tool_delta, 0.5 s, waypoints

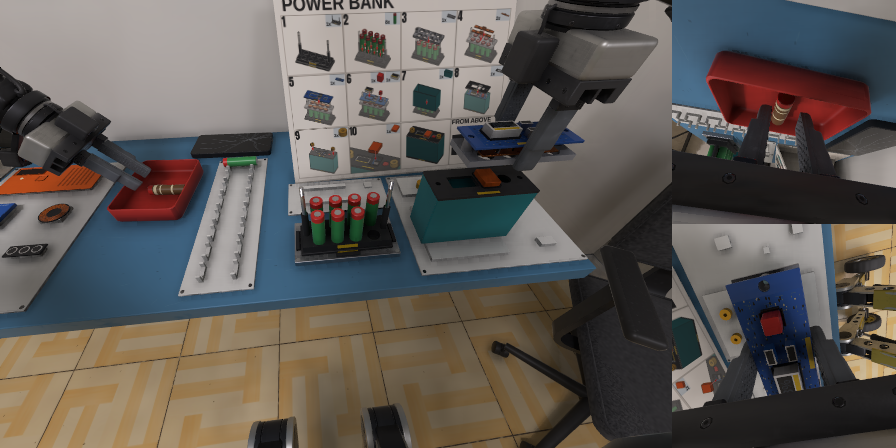R 213 174 286, 0 100 0, 12 0 -99, 50. L -345 286 371, 63 78 2, -3 0 100, 26. Base. Camera 327, 0 74 67, 100 0 0

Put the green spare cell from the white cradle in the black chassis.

R500500500500500500490 L428535502496496495500 B500500500
